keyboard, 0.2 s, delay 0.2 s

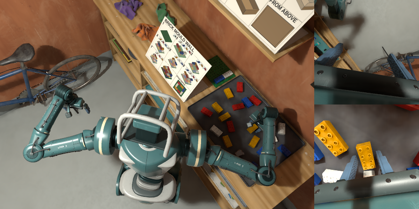R 544 1293 462, -1 100 1, -60 -1 80, 46. L -433 1202 528, 0 100 0, -99 0 13, 110. Base. Camera 1320, 0 91 42, 100 0 0

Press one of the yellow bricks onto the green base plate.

R> x23
